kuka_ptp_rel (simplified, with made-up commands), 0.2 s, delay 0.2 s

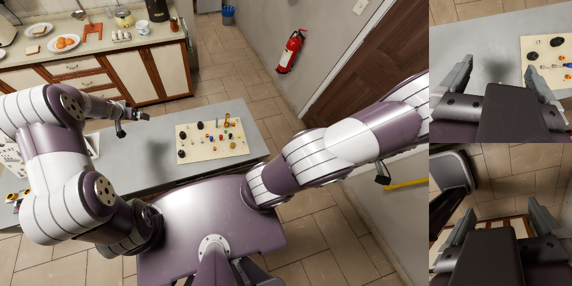R joints 89 16 22 106 0 36 -89, 69 -545 1113, 0 0 -100, 0 -100 0, 94. L joints 10 13 45 84 51 19 -76, 543 212 1104, 46 -18 -87, -36 -93 0, 94. Torso joints 855. Base. Camera 3 -18 1711, 45 -13 -89, -27 -96 0

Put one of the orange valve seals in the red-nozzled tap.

R: PTP_REL {A1 -5.42, A2 -2.63, A3 1.86, A4 4.10, A5 0.02, A6 -3.33, A7 5.41}
L: PTP_REL {A1 -2.20, A2 0.82, A3 -3.02, A4 4.66, A5 -4.06, A6 -1.99, A7 7.27}
